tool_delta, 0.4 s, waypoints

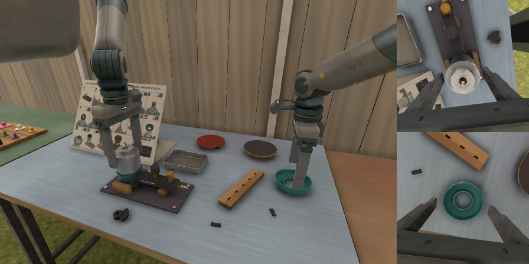R 281 373 518, 1 100 0, 30 0 95, 121. L -222 320 538, 0 100 0, -46 0 -89, 90. Base. Camera 431, -1 42 91, 100 2 0

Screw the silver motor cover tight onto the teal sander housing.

R500500500 L500500500500500429500
